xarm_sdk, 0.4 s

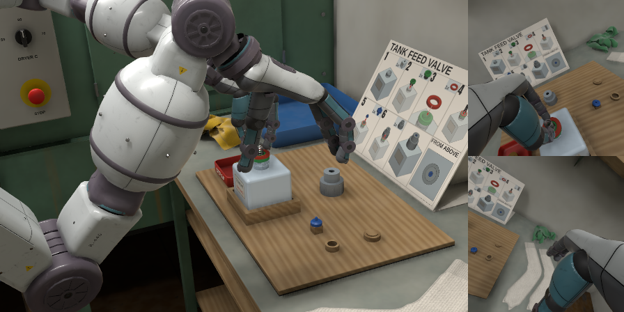R 601 -33 324, 1 0 -100, 100 0 1, 119, tips 21 -13 152, 30 130 154, 6 130 155. L 631 367 168, 2 -14 -99, -99 -17 0, 7, tips 21 -37 153, 24 -74 155, 9 -55 79. Base. Camera 388 -864 732, 13 89 -43, 98 -18 -7
right.set_servo_cartesian([600.7, -33.1, 324.2, 179.6, 0.2, 90.0])
right.set_gripper_position(850)
right.move_thumb(21.3, -13.5, 151.9)
right.move_index(30.0, 129.6, 153.6)
right.move_middle(5.7, 130.3, 154.5)
left.set_servo_cartesian([631.4, 367.0, 168.5, 179.8, -8.1, -80.1])
left.set_gripper_position(47)
left.move_thumb(21.1, -37.5, 153.1)
left.move_index(24.0, -73.5, 155.4)
left.move_middle(8.5, -55.3, 78.5)
base.move(0.0, 0.0, 0.0)

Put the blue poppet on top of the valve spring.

right.set_servo_cartesian([600.9, -33.2, 324.0, 179.5, 0.2, 90.0])
left.set_servo_cartesian([649.1, 337.5, 189.1, 179.8, -7.0, -80.1])
left.set_gripper_position(158)
left.move_thumb(21.1, -27.2, 153.1)
left.move_index(22.6, -87.2, 155.0)
left.move_middle(8.5, -52.0, 86.2)
base.move(0.0, 0.1, 0.0)
